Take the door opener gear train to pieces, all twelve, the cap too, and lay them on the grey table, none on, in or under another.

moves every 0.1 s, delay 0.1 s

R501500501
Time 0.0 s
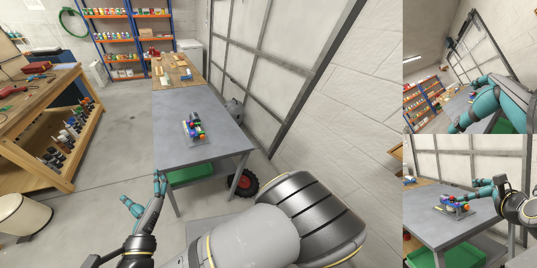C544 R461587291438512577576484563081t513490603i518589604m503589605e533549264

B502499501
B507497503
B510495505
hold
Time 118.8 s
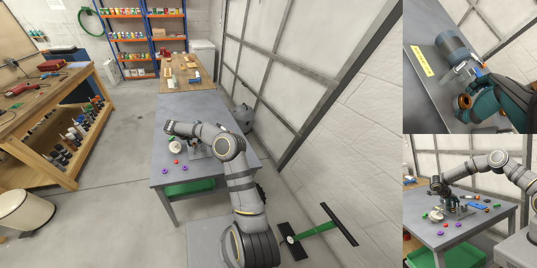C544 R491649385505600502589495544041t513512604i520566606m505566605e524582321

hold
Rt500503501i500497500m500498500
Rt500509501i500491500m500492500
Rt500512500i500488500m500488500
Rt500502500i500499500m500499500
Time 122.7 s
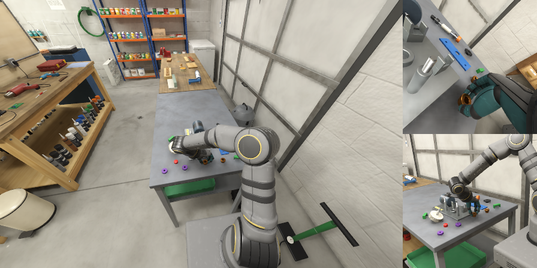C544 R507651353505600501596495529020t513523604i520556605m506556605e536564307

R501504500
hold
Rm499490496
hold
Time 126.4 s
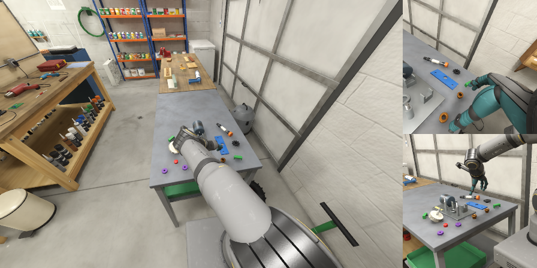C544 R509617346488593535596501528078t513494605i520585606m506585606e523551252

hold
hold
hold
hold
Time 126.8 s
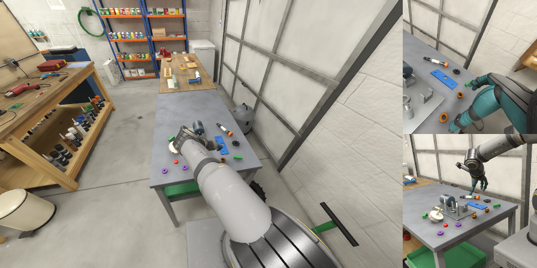C544 R509617346488593535596501528078t513494605i520585606m506585606e523551252

done
